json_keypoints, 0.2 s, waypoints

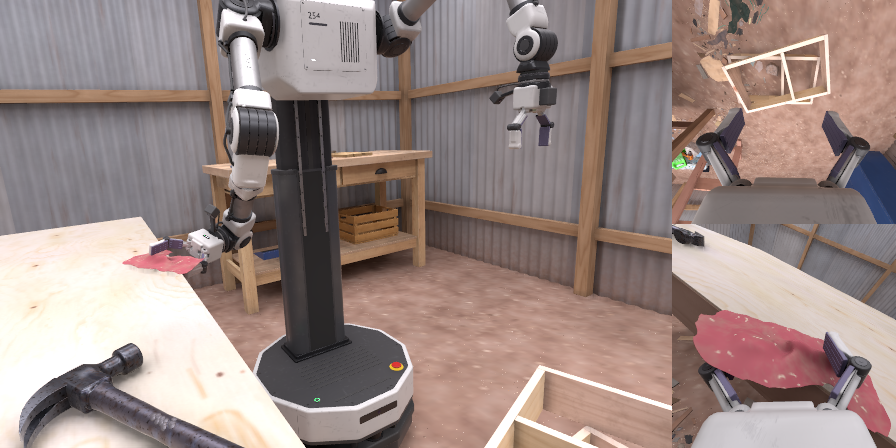R 234 -515 787, 50 -86 -5, -78 -48 40, 96. L 563 249 980, 0 0 -100, 0 100 0, 96. Camera 1146 -615 1035, -84 49 -22, 51 86 -6
{"right": {"points": [173.6, -411.4, 792.6, 279.1, -487.4, 763.5, 188.8, -542.6, 810.0]}, "left": {"points": [563.4, 249.6, 1100.1, 563.3, 307.3, 980.0, 563.2, 191.3, 980.2]}}

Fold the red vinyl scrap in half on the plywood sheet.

{"right": {"points": [171.1, -414.0, 792.2, 278.0, -488.8, 765.4, 184.6, -546.1, 802.5]}, "left": {"points": [563.6, 249.3, 1100.0, 563.5, 307.1, 979.9, 563.5, 191.1, 980.0]}}
